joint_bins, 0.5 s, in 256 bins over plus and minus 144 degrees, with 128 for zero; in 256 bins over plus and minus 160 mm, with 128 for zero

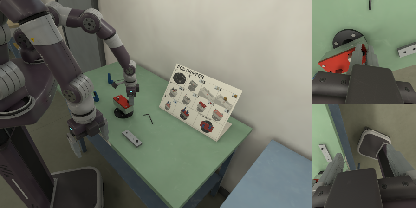R joints 31 13 20 124 0 23 26, 308 -339 1086, 0 0 -100, -84 -54 0, 94. L joints -12 53 32 68 0 28 5, 494 95 906, -1 0 -100, -11 -99 0, 13. Torso joints 855. Base. Camera 401 -806 1602, 20 76 -62, 97 -23 3

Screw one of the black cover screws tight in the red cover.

128 128 128 128 128 128 128 255 128 128 128 128 128 128 130 0 128 128 128 128
